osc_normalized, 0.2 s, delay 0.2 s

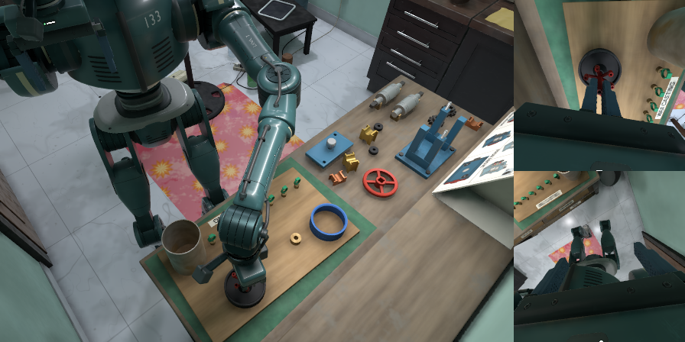R 245 -109 420, 0 0 -100, 0 -100 0, 110. L 591 53 98, 0 0 -100, -100 3 0, 9. Base. Camera 842 -41 808, -54 26 -80, 43 90 1

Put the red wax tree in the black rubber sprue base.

[0.000, 0.000, 0.000, 0.000, 0.000, 0.000, -1.00, -0.001, -0.001, -0.026, 0.000, -0.002, -0.178, 0.88, 0.000, 0.000, 0.000]
